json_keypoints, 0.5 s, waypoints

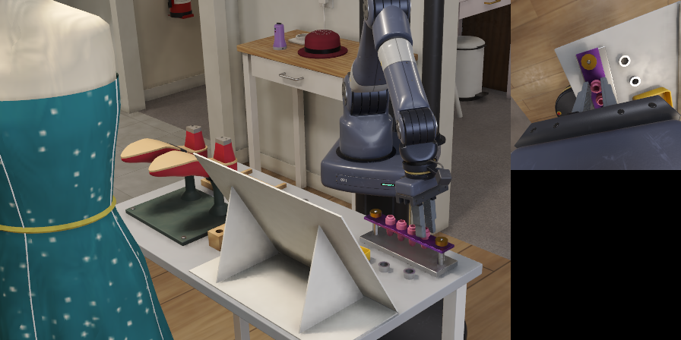R 546 247 879, 7 12 -99, 87 -50 0, 21. Camera 2017 480 1663, -85 -35 -40, -36 93 -6
{"arm": {"points": [538.4, 232.7, 998.3, 528.7, 257.3, 879.5, 564.0, 237.0, 879.4]}}

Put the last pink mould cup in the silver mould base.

{"arm": {"points": [537.6, 232.4, 991.7, 519.6, 261.6, 872.9, 571.4, 231.8, 872.8]}}
